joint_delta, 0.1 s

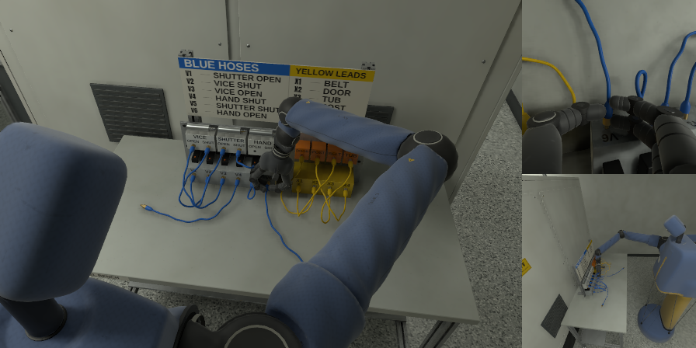R joints 91 35 -106 87 -63 9 54, 851 -157 43, 0 24 -97, 2 97 24, 5, tips 0 -16 159, 15 10 161, -15 13 159. Torso joints 766. Base. Camera -105 -270 1073, 70 10 -71, 14 -99 0

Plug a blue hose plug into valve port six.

R500493500486498505494495t500519488i500483490m500485492 B500500500
